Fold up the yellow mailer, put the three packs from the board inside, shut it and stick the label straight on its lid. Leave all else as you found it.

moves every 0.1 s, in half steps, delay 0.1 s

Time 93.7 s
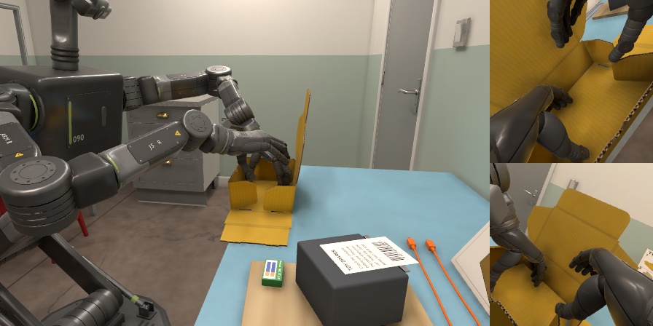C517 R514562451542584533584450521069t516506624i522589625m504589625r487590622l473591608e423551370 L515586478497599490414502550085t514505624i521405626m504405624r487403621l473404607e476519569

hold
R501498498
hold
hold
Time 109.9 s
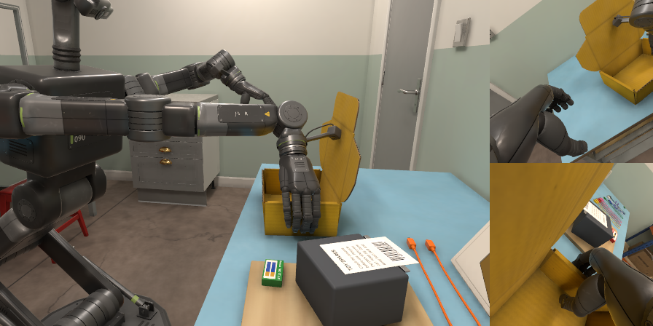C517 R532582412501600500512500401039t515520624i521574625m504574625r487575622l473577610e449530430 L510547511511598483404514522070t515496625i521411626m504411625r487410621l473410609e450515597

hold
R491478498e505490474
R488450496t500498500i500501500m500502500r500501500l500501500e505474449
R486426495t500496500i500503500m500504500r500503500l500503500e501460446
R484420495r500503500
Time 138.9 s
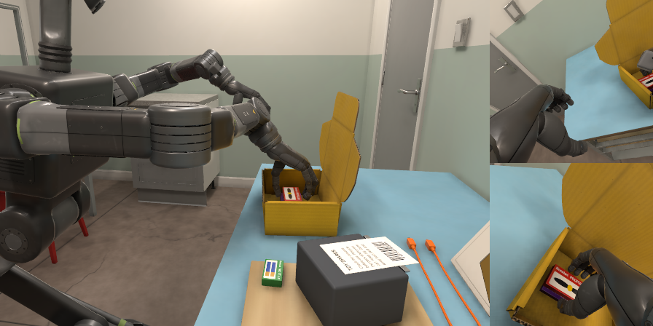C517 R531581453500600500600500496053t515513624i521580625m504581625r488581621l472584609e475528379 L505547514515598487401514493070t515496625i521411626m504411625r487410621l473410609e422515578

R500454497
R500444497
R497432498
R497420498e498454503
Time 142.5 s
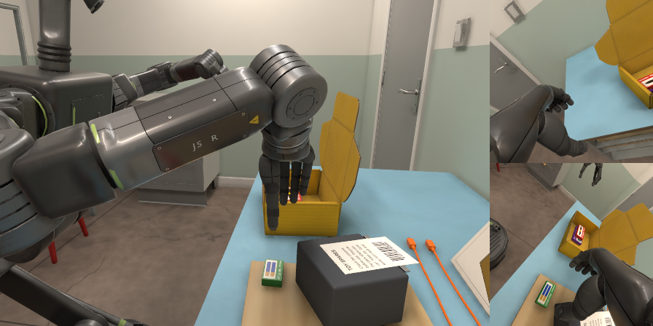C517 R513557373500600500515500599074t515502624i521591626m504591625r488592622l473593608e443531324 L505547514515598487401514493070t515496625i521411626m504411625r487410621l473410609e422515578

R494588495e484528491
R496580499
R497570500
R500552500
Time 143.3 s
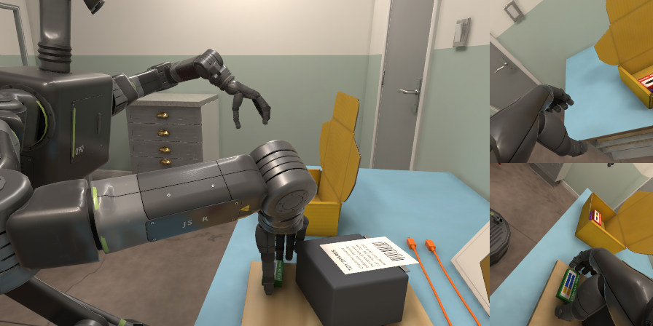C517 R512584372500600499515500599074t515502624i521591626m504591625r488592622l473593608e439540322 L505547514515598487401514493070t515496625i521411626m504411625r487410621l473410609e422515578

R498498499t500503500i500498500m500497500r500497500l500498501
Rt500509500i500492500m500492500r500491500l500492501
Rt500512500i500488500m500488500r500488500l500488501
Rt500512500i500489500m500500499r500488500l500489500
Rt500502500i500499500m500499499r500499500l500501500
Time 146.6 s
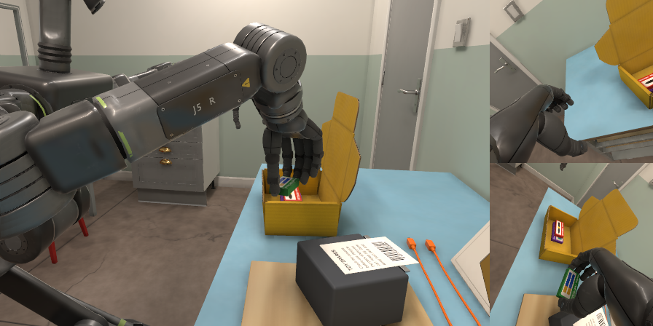C517 R517548385499600499549501587053t515515624i521582626m504583625r488576622l473579609e445526325 L505547514515598487401514493070t515496625i521411626m504411625r487410621l473410609e422515578

R517470550501542498500e518474516
R514478548501542498500e517472518
R511488548500542500500
R509496549500542500500
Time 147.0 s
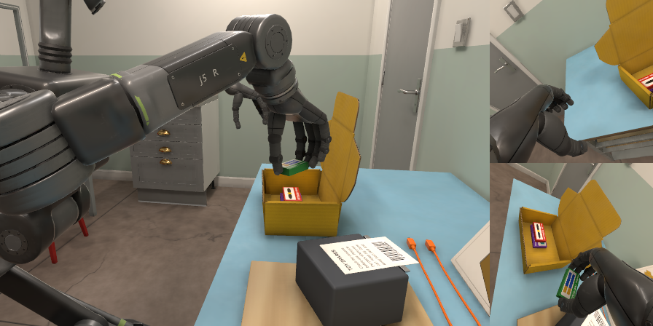C517 R521544394500600500572500570053t515515624i521582626m504583625r488576622l473579609e448522328 L505547514515598487401514493070t515496625i521411626m504411625r487410621l473410609e422515578

R507500550500542500500
R510500550500542500500
R512500551501542498500
R511504553501542498500
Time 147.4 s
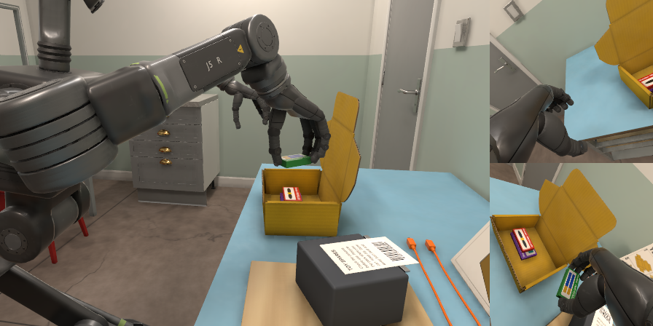C517 R523544404499600500589501546053t515515624i521582626m504583625r488576622l473579609e453518334 L505547514515598487401514493070t515496625i521411626m504411625r487410621l473410609e422515578

R508512556500542500500
R511536568500542500500
R515558581500542500500e549502574
R517576588500542500500
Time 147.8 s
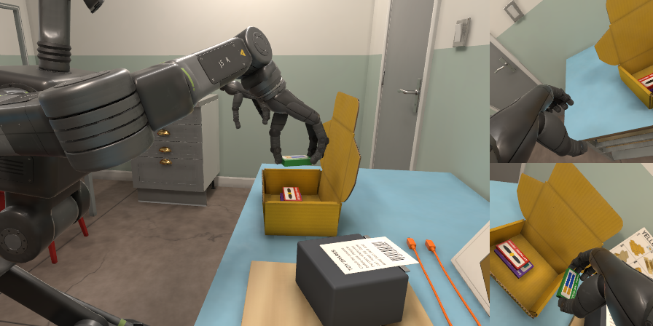C517 R526547415499600500597501522053t515515624i521582626m504583625r488576622l473579609e461516343 L505547514515598487401514493070t515496625i521411626m504411625r487410621l473410609e422515578

R517578585500540500500
R508576556501526498500
R500574523
R496572499
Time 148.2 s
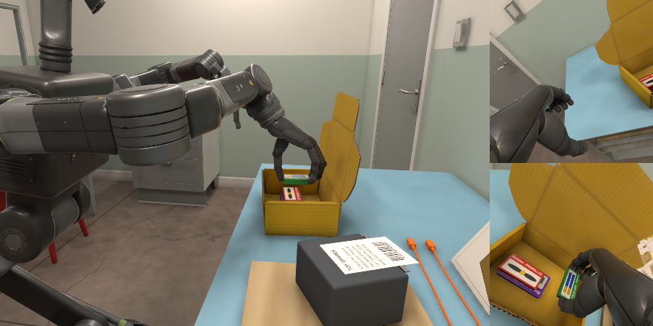C517 R529563431499600500600501498053t515515624i521582626m504583625r488576622l473579609e470521359 L506547514515598487401514493070t515496625i521411626m504411625r487410621l473410609e422515578

R494572495500500500500e501532498
R494564498
R496556499
R498542499
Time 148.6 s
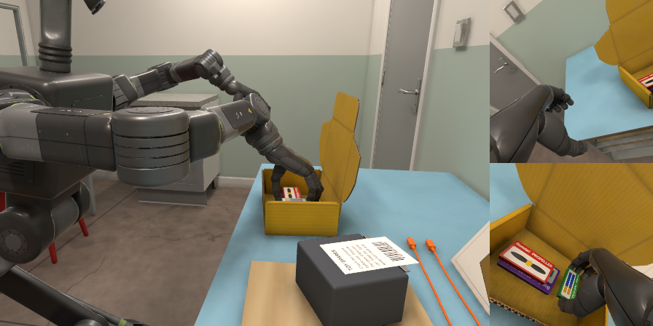C517 R529579431499600500600501496053t515515624i521582626m504583625r488576622l473579609e470527359 L505547514515598487401514493070t515496625i521411626m504411625r487410621l473410609e423515578

R498534499
R498516499
hold
R498498499
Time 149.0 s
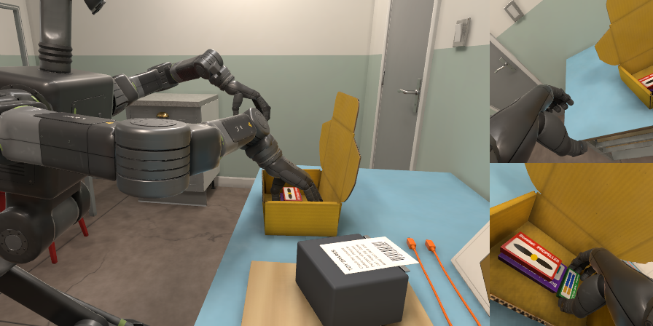C517 R528585431499600500600501496053t515515624i521582626m504583625r488576622l473579609e470532359 L505547514515598487401514493070t515496625i521411626m504411625r487410621l473410609e422515578

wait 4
R501496496
hold
hold
hold
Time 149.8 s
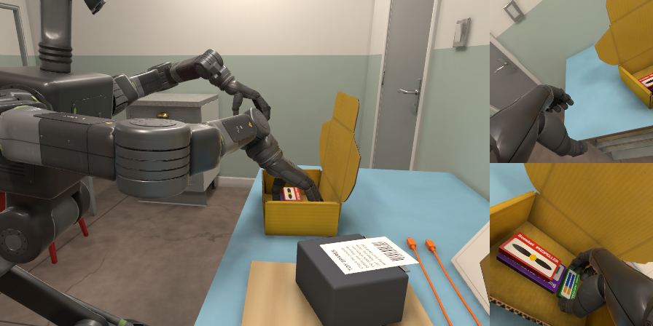C517 R529585431499600500600501496053t515515624i521582626m504583625r488576622l473579609e470532359 L505547514515598487401514493070t515496625i521411626m504411625r487410621l473410609e422515578

R499500502t502519497i499486499m500495499
R499500504500500497500t501507500i500495500m500498500
R499500504t500499500i500501500m500501500r500501500l500501500
R499496502t500499500i500501500m500501500r500502500l500502500
R497478498t500499500i500502500m500502500r500503500l500503500
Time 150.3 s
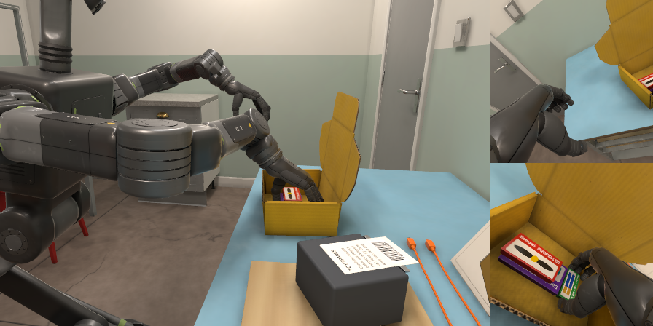C517 R529585432500600500600500497056t515513625i521583626m504584625r488577622l473579609e470532360 L505547514515598487401514493070t515496625i521411626m504411625r487410621l473410609e422515578

R497454498t500498500i500502500m500503500r500503500l500503500
R498432499t500493500i500505500m500506500r500507500l500507500e500462500
R498418499t500493500m500504500r500509500l500509500e500454503
R497406500i500501500m500501500e499450504
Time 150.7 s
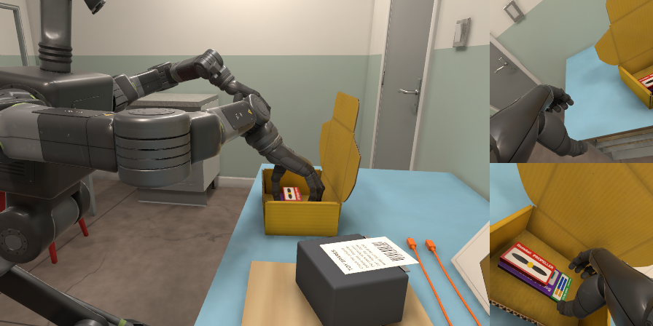C517 R529575432501600500600499496065t515508625i521588626m504589625r487583622l472586609e470528359 L505547514515598487401514493070t515496625i521411626m504411625r487410621l473410609e422515578

R493400500m500498500e499450504
R466408495
R440422487
R430438470
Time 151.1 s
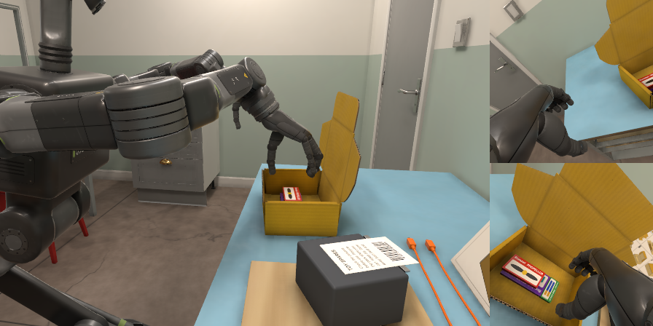C517 R525557431500600500600500496068t515505625i521588626m504588625r487588622l472590609e470518359 L505547514515598487401514493070t515496625i521411626m504411625r487410621l473410609e422515578

R437448453501498498500t500502500i500499500m500497500r500498500l500497500
R451458431501496496500m500499500
R464466414500494493500t501510500i500496500m500498500r500496500l500497500e448492416
R470472403499494492500t500503500m500497500e438496412
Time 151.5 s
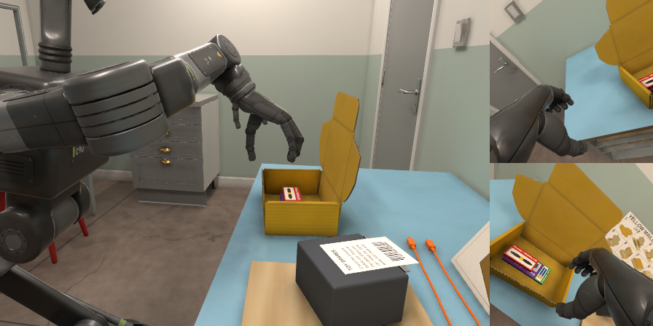C517 R515549424502600500600498498065t515506625i521587626m504586625r487587622l472587609e464514349 L505547514515598487401514493070t515496625i521411626m504411625r487410621l473410609e422515578

R470474403499494492500t500502500i500499500m500498500r500496500l500497500e433500415
R470474406500494493500t500510499i500494499m500495499
R472472404502496491500t500503500i500496500m500496500r500497500l500497500
R472474404502496491500i500499500m500499500l500498500
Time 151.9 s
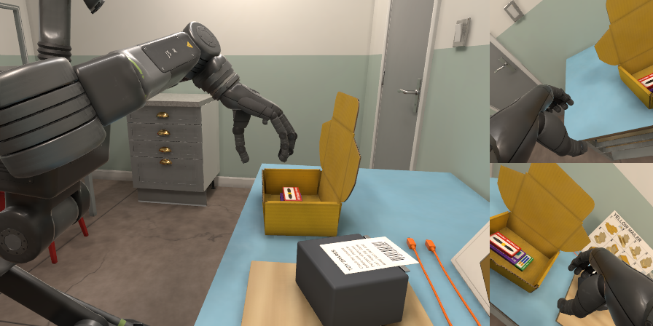C517 R509543403509600501600491502051t515516624i521581625m504582625r488582622l472584609e451514332 L505547514515598487401514493070t515496625i521411626m504411625r487410621l473410609e422515578

R474478408499494492500i500499500m500498500r500498500
R483484440t500499500r500499500
hold
R498498499500500500500
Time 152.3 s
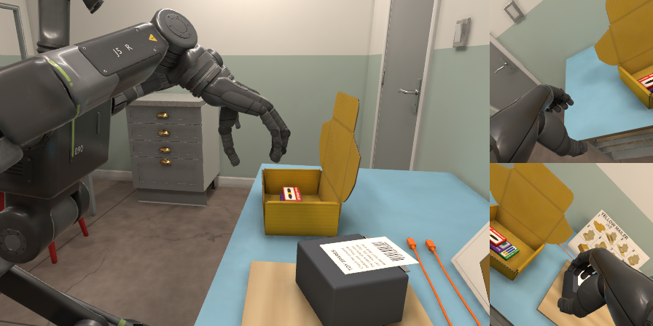C517 R505539388514599501599486505051t515514625i521580625m504580625r488580622l472582609e436517320 L505547514515598487401514493070t515496625i521411626m504411625r487410621l473410609e422515578

hold
hold
hold
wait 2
R497498500
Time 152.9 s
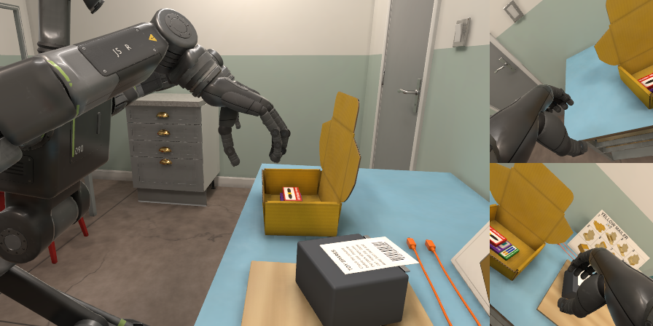C517 R505539388514599501599486505050t515514625i521579625m504579625r488580622l472582609e436517320 L505547514515598487401514493070t515496625i521411626m504411625r487410621l473410609e422515578

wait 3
Le507514500
Le509524502
Re497494500 Le510526503
Re496492499 Le507526500
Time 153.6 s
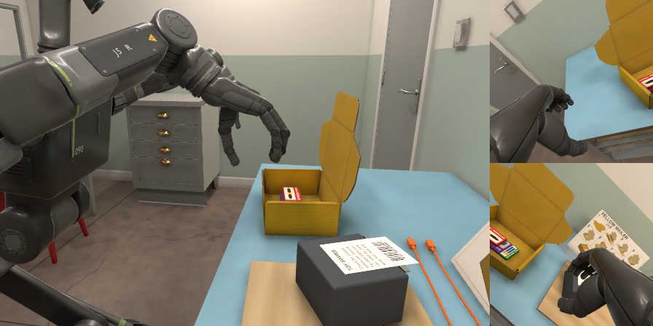C517 R505539388514599501599486505050t515514625i521579625m504579625r488580622l472582609e436517320 L505547514515598487401514493070t515496625i521411626m504411625r487410621l473410609e423517578

Le510528497
Le508528499
Le510526497
Le510526497
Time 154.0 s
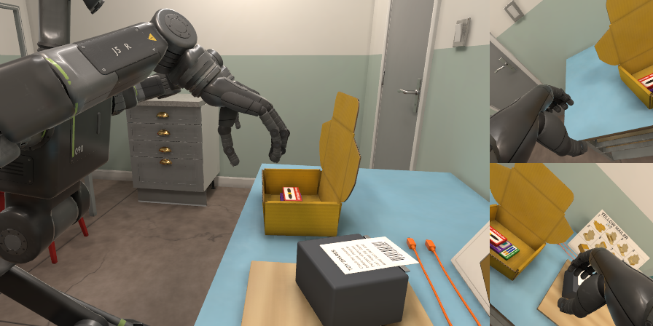C517 R505539388514599501599486505050t515514625i521579625m504579625r488580622l472582609e436517320 L505547514515598487401514493070t515496625i521411626m504411625r487410621l473410609e425523578

Le510528497
Le511530496
Le511530496
Le512534494
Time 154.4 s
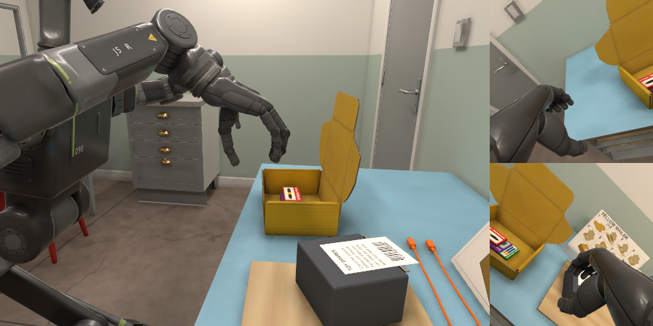C517 R505539388514599501599486505050t515514625i521579625m504579625r488580622l472582609e435516320 L505547514515598487401514493070t515496625i521411626m504411625r487410621l473410609e427528578

Le517540490
Le518540489
Le521544486
Le519546484
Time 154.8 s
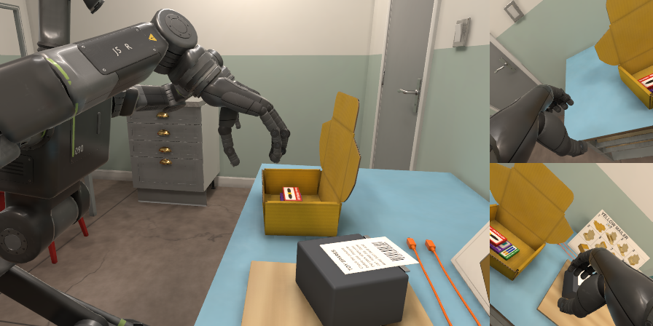C517 R505539388514599501599486505050t515514625i521579625m504579625r488580622l472582609e435517320 L505547514515598487401514493070t515496625i521411626m504411625r487410621l473410609e430536576

Le523552480
Le528558473
Le526554472
hold
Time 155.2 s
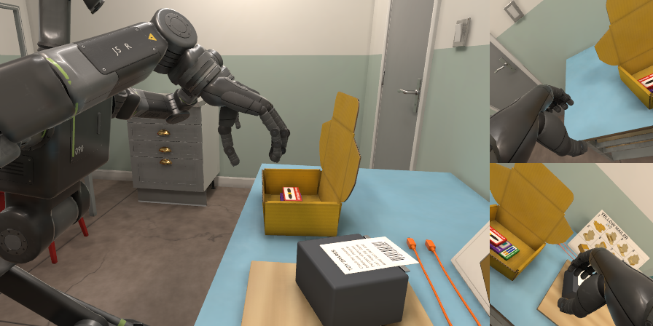C517 R505539388514599501599486505050t515514625i521579625m504579625r488580622l472582609e435516320 L505547514515598487401514493070t515496625i521411626m504411625r487410621l473410609e434546572

hold
hold
hold
Re507520500
Re516540505
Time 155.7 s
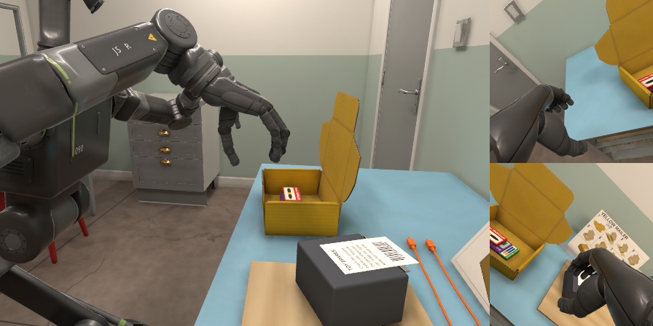C517 R505539388514599501599486505050t515514625i521579625m504579625r488580622l472582609e435516320 L505547514515598487401514493070t515496625i521411626m504411625r487410621l473410609e436550570

Re523552510
Re525552514
Re525554516
Re527558520
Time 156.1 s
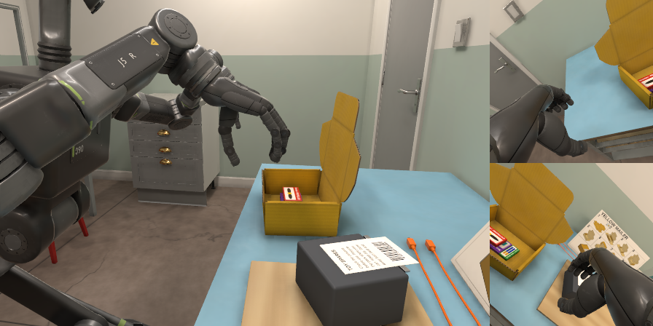C517 R505539388514599501599486505050t515514625i521579625m504579625r488580622l472582609e439525321 L505547514515598487401514493070t515496625i521411626m504411625r487410621l473410609e436550570

Re528560526
Re531562533
Re531562538
Re530562540
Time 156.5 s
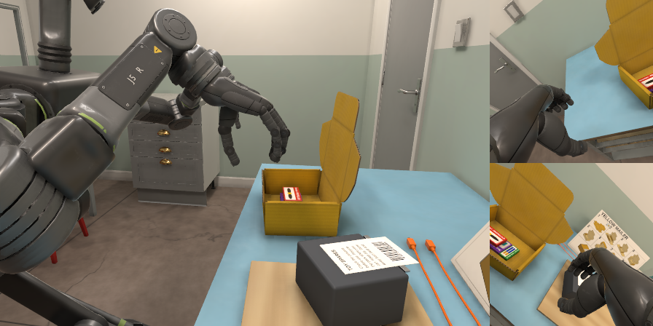C517 R505539388514599501599486505050t515514625i521579625m504579625r488580622l472582609e445537326 L505547514515598487401514493070t515496625i521411626m504411625r487410621l473410609e436550570

Re531560545
Re532562554
Re528554553
hold
